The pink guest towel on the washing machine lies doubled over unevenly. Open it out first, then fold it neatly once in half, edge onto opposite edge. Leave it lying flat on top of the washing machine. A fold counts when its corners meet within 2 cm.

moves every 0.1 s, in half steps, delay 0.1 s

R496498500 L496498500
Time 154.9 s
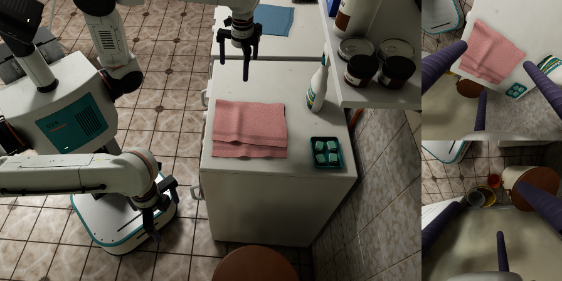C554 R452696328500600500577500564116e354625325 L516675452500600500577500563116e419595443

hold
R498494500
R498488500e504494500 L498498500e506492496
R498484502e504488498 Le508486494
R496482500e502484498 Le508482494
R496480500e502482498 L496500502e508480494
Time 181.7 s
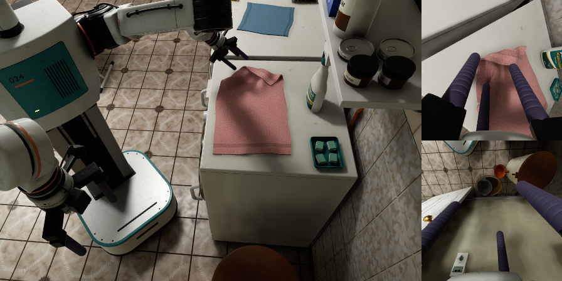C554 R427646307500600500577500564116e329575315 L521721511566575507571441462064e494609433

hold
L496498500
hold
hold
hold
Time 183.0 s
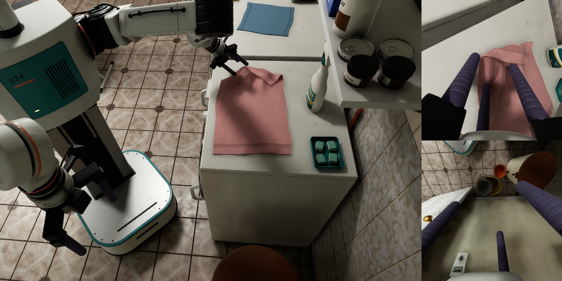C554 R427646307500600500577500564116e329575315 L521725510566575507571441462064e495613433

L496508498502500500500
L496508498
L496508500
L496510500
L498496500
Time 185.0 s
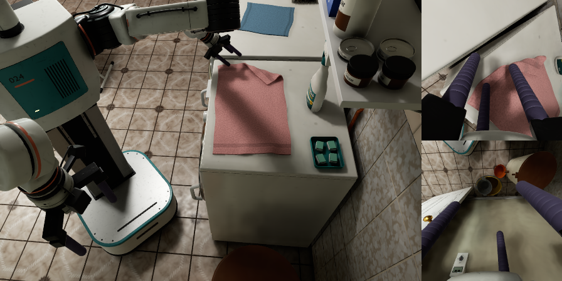C554 R427646307500600500577500564116e329575315 L515727529565575508571442461064e500621450

hold
hold
L498490500500500498500
L498480500498500498500
L502476496486498499500
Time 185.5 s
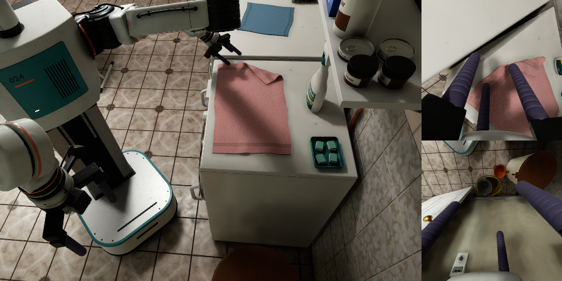C554 R427646307500600500577500564116e329575315 L515725529566575507571441462064e500620450

L502476488472496501500
L501476486466496501500
L500478488466496499500
L503480486466494499500
L505480484466494499500
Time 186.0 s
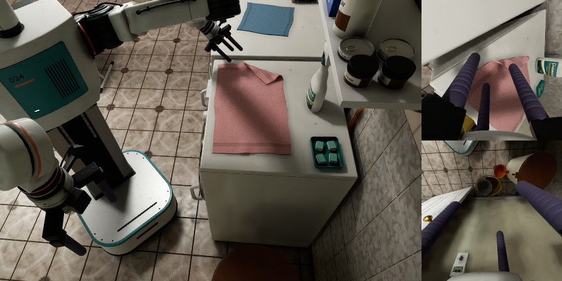C554 R427646307500600500577500564116e329575315 L516719525566574488573433484064e499614458

L505480484466494499500
L503482482466496499500
L503486482466496499500
L505488482466494499500
L505490482466494499500
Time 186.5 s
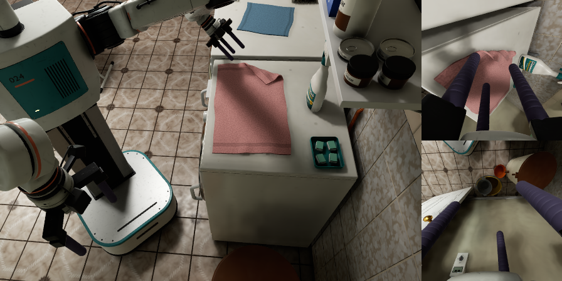C554 R427646307500600500577500564116e329575315 L518716521567568471573432508064e498611466

L505490480466494497500
L505494480466494497500
L509496480466494497500
L511500480466492499500
L511502482466492499500
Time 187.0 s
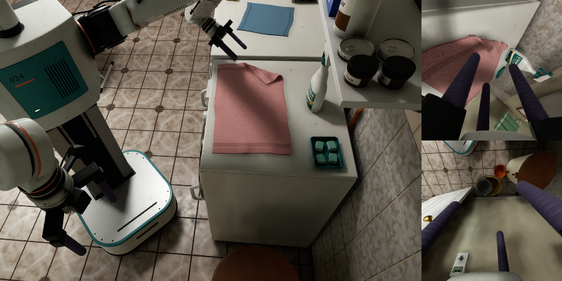C554 R427646307500600500577500564116e329575315 L520715515571554455570437534064e497610478

L511506484466492497500
L517512487468492497500
L531524483478494499500
L543534480488498500500
L545524482
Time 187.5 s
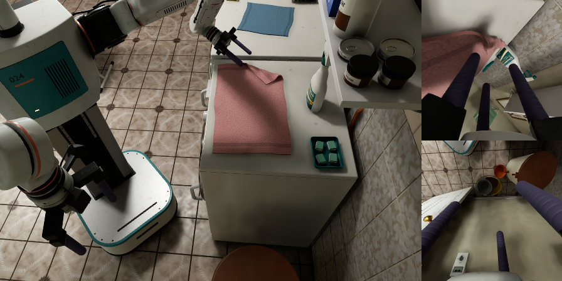C554 R427646307500600500577500564116e329575315 L529721510574540446566449554064e495616489

L539508485498498500500
L535498485
L533496487
L535494485
L533494485
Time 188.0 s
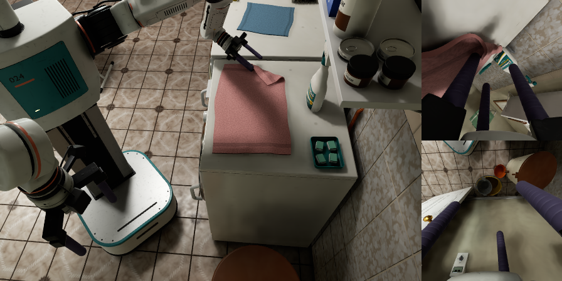C554 R427646307500600500577500564116e329575315 L540722506575539446566449555064e496616485

L518496491
hold
hold
hold
hold
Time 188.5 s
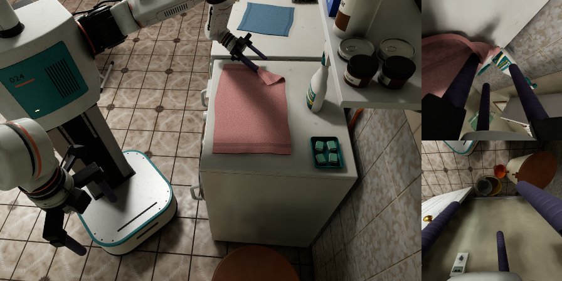C554 R427646307500600500577500564116e329575315 L542722505575539447566449555064e497615484

hold
L521486485
L543472470502502500500e503478464
L549470466
L549472472
L552476488
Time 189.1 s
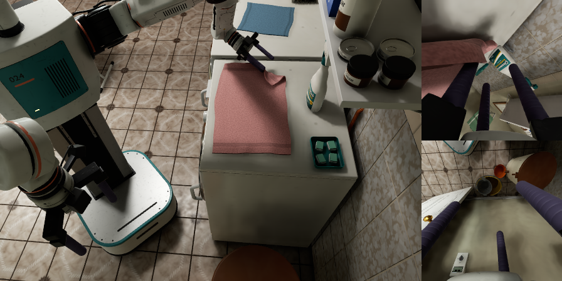C554 R427646307500600500577500564116e329575315 L552717499574540446567449554064e498611476

L554478508
L547486532
L540492550
L534498557
L532504557
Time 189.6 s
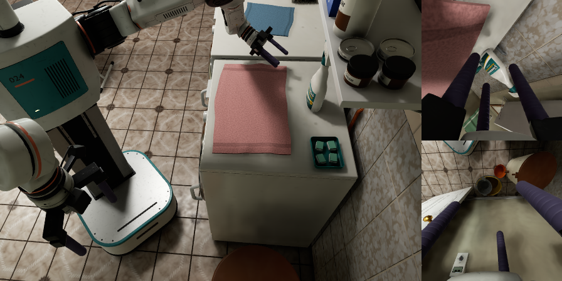C554 R427646307500600500577500564116e329575315 L565714505574540446567449554064e498616479

L530508557
L528510557500498500500
L526508559
L522506555
L511502534
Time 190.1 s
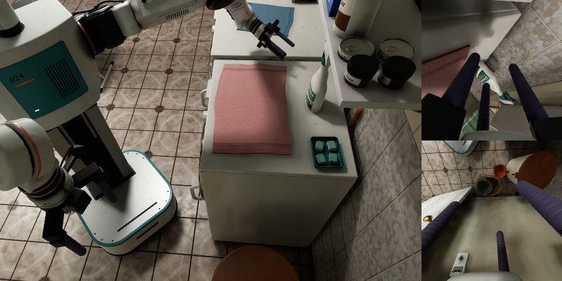C554 R427646307500600500577500564116e329575315 L574716519574540446567449554064e497624488

L500498512
hold
hold
hold
hold
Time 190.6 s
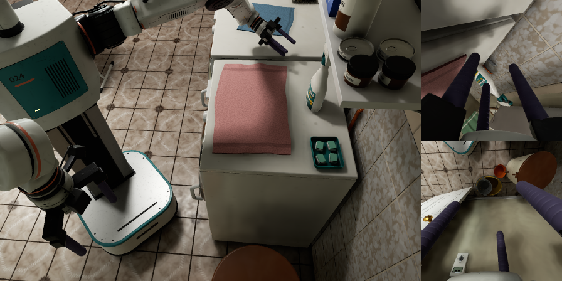C554 R427646307500600500577500564116e329575315 L575717524574540446567449554064e496626492

L496498502
L496498502
hold
hold
hold
Le496494510
